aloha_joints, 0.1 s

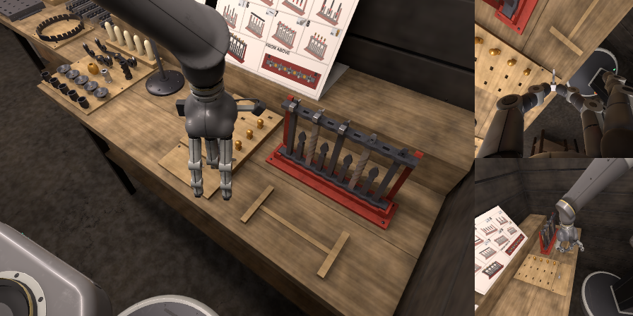R joints -34 32 -46 122 24 47 110, 501 -45 157, -1 0 -100, -93 -37 1, 7, tips 0 -18 175, 30 98 175, 0 13 178, -30 95 176. Torso joints 834. Base. Camera 170 -303 668, 52 33 -79, 47 -88 -6
[-0.594, 0.561, -0.809, 2.133, 0.411, 0.823, 1.911, 0.05, 0.000, -0.018, 0.175, 0.030, 0.098, 0.175, 0.000, 0.013, 0.178, -0.030, 0.095, 0.176, 0.834, 0.000, 0.000, 0.000]

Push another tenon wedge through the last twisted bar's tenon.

[-0.484, 0.532, -0.788, 2.107, 0.336, 0.844, 1.719, 0.00, 0.000, -0.013, 0.174, 0.030, 0.096, 0.176, 0.000, 0.005, 0.174, -0.030, 0.095, 0.177, 0.834, 0.000, 0.000, 0.000]
